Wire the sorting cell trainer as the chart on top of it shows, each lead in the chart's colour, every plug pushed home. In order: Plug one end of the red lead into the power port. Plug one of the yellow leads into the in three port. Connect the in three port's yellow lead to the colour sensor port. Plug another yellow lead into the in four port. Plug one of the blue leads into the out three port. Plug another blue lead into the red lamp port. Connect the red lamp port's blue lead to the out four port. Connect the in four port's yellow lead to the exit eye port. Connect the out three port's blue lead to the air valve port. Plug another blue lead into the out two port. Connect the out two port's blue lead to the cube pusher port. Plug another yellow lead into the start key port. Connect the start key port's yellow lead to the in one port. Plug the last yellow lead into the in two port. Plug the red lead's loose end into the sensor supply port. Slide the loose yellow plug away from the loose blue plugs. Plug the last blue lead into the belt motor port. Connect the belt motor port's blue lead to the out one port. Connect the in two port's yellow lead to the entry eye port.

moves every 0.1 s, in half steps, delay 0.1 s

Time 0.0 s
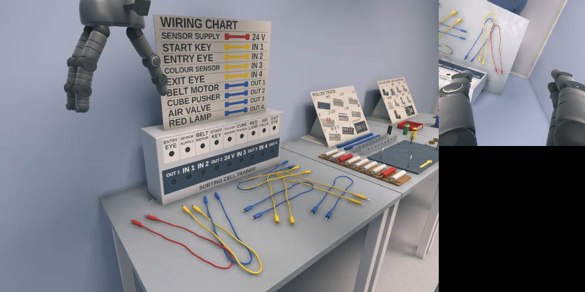C521 R458521373500600499439499421152t500408677i515590678m485590678e539397437

R500498496
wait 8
R502496498t500501500i500499500m500499500
R502490498t500509500i500491500m500491500
R502484496t500512500i500488500m500488500
R500486496t500511500i500489500m500489500
Rt500509499i500490499m500490499
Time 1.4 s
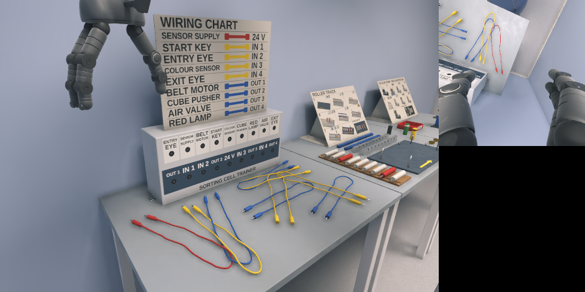C521 R458519373500600499439499421139t500418677i515580679m485580679e539396437

Rt500507500i500489500m500489500
Rt500506500i500489500m500489500
Rt500506500i500489500m500489500
R502498496t500507500i500489500m500489500
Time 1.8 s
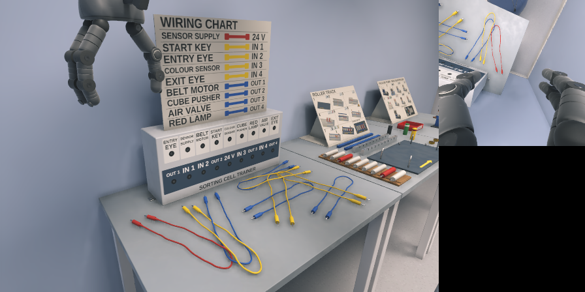C521 R458519373500600499439499421118t500427677i515567678m485567678e539396437

Rt500507500i500489500m500489500
R503496492t500508500i500489500m500489500
Rt500508500i500489500m500489500
Rt500509500i500488497m500488497
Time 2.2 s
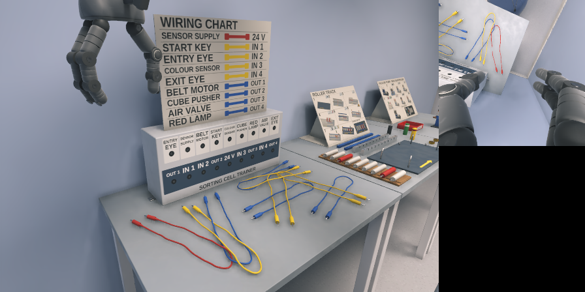C521 R458519373500600499439499421096t500436677i515554678m485554678e539396437

Rt500509500i500488492m500488492
Rt500509499i500488486m500488486
Rt500509500i500488485m500488485
Rt500511494i500490489m500490489 B497502500
